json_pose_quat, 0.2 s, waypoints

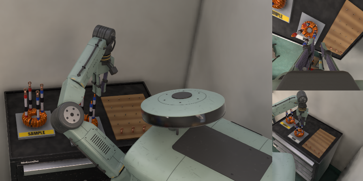R 596 -220 200, 0 0 -100, -26 -97 0, 20. Base. Camera -288 1022 1244, 41 -72 -56, -83 -56 10
{"arm": {"position": [0.596, -0.220, 0.200], "rotation": [0.000, 0.992, -0.129, 0.001], "gripper": 0.020}, "base": [0.000, 0.000, 0.000]}

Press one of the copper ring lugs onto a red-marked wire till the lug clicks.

{"arm": {"position": [0.579, -0.225, 0.188], "rotation": [0.000, 0.998, -0.059, 0.001], "gripper": 0.019}}
